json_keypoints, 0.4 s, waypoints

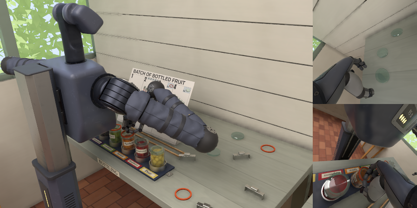R 220 -80 92, -4 -1 -100, -70 71 2, 0, tips 18 37 106, 19 53 109, 7 46 63, -10 43 56, -22 42 51. L 370 471 92, 0 0 -100, -91 -42 0, 67, tips 15 -6 124, 24 -87 125, 7 -87 125, -10 -40 66, -21 -39 60. Base. Camera -445 -961 700, 62 68 -40, 72 -69 -6
{"right": {"points": [225.0, -78.8, 211.5, 226.6, -87.5, 91.4, 212.6, -73.2, 91.9], "thumb": [17.8, 37.1, 106.3], "index": [19.2, 52.9, 108.6], "middle": [6.7, 45.5, 62.9], "ring": [-9.9, 43.3, 56.4], "little": [-22.1, 41.7, 50.9]}, "left": {"points": [370.2, 471.6, 212.1, 330.9, 453.0, 92.1, 409.5, 489.5, 92.0], "thumb": [15.2, -5.8, 124.4], "index": [24.1, -87.5, 125.4], "middle": [6.5, -87.3, 125.5], "ring": [-9.9, -40.3, 65.8], "little": [-21.4, -38.6, 60.1]}, "base": [0.0, 0.0, 0.000]}

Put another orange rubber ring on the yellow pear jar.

{"right": {"points": [224.7, -78.8, 211.5, 228.4, -89.4, 91.4, 210.4, -71.0, 91.9], "thumb": [17.8, 31.5, 106.3], "index": [17.8, 62.4, 108.3], "middle": [6.7, 42.9, 68.7], "ring": [-9.8, 41.7, 61.5], "little": [-21.7, 40.1, 55.6]}, "left": {"points": [370.2, 471.5, 212.1, 330.8, 452.9, 92.2, 409.5, 489.4, 92.0], "thumb": [15.3, -5.8, 124.4], "index": [24.0, -87.6, 125.4], "middle": [6.5, -87.3, 125.4], "little": [-21.2, -38.6, 60.1]}}
